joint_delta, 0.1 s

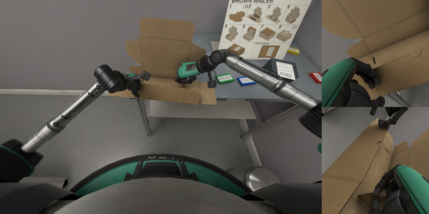R joints 52 45 -63 92 82 -52 -53, 507 -112 37, 23 -2 -97, 13 99 1, 0, tips 16 35 106, 20 49 107, 7 45 59, -10 43 56, -22 42 51. L joints 20 38 -38 124 20 -81 56, 426 106 64, -3 -17 -99, -100 -5 4, 23, tips 15 -29 123, 23 -67 125, 5 -66 124, -10 -40 65, -21 -39 59. Torso joints 325. Base. Head 0 57. Camera 86 1 515, 50 0 -87, 0 -100 0

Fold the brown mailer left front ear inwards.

R493489496472514499478500t504520487i504484487m500500504r500500500l500500500 L514499490486537525446481t501486496i500508499m500504499r500500497l501500497 B500500500
